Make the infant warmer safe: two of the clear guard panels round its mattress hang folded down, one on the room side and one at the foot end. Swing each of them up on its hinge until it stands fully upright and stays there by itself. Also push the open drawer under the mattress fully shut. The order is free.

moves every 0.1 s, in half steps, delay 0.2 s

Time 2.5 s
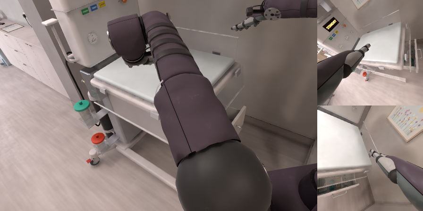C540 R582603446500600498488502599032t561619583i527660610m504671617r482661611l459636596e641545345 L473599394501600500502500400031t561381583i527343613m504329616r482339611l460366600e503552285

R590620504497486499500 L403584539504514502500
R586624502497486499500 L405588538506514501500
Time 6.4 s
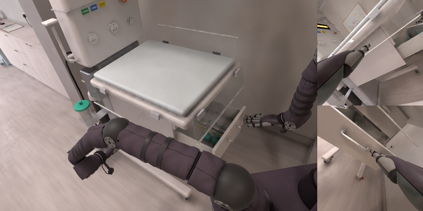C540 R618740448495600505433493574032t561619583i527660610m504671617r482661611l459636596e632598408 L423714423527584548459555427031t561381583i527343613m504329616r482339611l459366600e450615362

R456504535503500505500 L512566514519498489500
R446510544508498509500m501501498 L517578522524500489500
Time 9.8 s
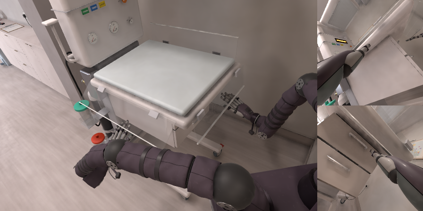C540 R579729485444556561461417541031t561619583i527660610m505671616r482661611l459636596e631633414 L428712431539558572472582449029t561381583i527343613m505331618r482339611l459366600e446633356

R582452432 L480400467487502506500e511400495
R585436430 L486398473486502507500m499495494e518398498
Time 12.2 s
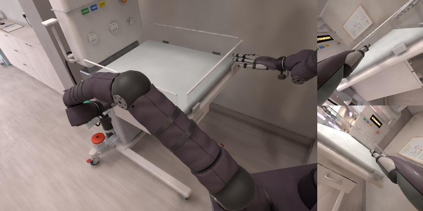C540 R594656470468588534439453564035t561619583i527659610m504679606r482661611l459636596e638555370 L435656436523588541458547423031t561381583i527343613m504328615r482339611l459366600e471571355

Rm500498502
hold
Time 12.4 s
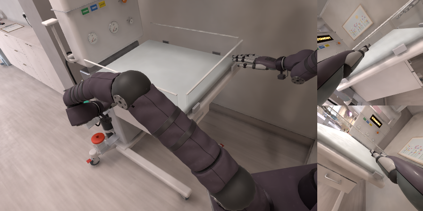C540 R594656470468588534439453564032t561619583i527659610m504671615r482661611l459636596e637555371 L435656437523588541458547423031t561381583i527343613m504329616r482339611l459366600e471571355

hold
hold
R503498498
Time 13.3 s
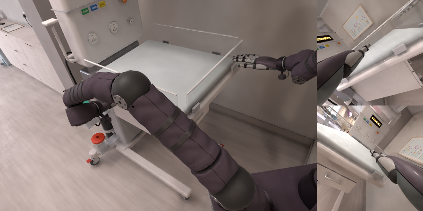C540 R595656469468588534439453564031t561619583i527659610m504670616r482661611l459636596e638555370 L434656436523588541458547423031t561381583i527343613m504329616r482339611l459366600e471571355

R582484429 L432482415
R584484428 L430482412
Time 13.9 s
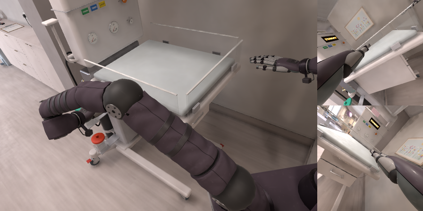C540 R613652454468588535440453564031t561619583i527659610m504670616r482661611l459636596e649550355 L419652418523588541458547423031t561381583i527343613m504329616r482339611l459366600e465573349

hold
L501496497
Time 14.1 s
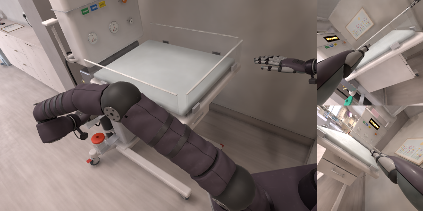C540 R615652452468588534440453564031t561619583i527659610m504670616r482661611l459636596e650550354 L417652416523588541458547423031t561381583i527343613m504329616r482339611l459366600e465574349

hold
hold
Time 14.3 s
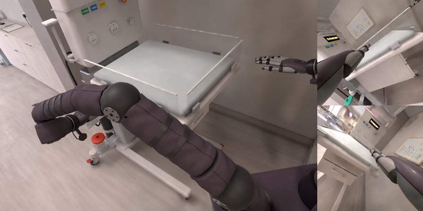C540 R615652452468588534439453564031t561619583i527659610m504670616r482661611l459636596e651550353 L417652415523588541458547423031t561381583i527343613m504329616r482339611l459366600e464574349

hold
hold
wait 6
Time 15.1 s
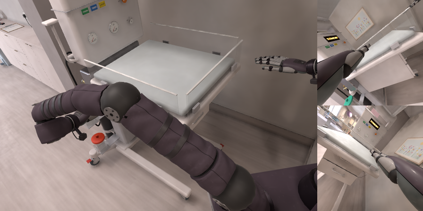C540 R615652452468588534439453564031t561619583i527659610m504670616r482661611l459636596e651550353 L417652415523588541458547423031t561381583i527343613m504329616r482339611l459366600e464574348

hold
hold
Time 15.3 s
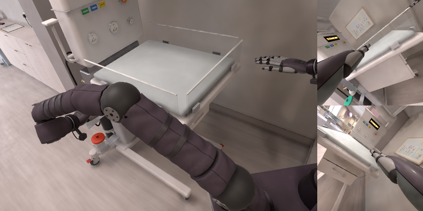C540 R615652452468588534439453564031t561619583i527659610m504670616r482661611l459636596e651550353 L417652415523588541458547423031t561381583i527343613m504329616r482339611l459366600e464574348

hold
hold
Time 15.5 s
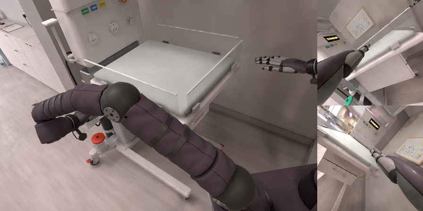C540 R615652452468588534439453564031t561619583i527659610m504670616r482661611l459636596e651550353 L417652415523588541458547423031t561381583i527343613m504329616r482339611l459366600e464574348

hold
hold
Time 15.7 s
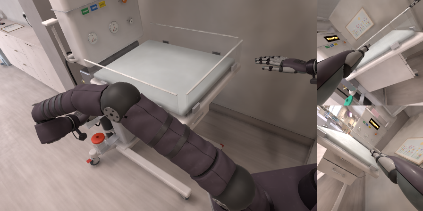C540 R615652452468588534439453564031t561619583i527659610m504670616r482661611l459636596e651550353 L417652415523588541458547423031t561381583i527343613m504329616r482339611l459366600e464574348

hold
hold
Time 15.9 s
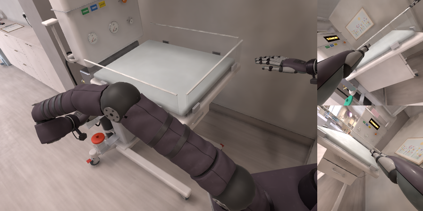C540 R615652452468588534439453564031t561619583i527659610m504670616r482661611l459636596e651550353 L417652415523588541458547423031t561381583i527343613m504329616r482339611l459366600e464574348

done
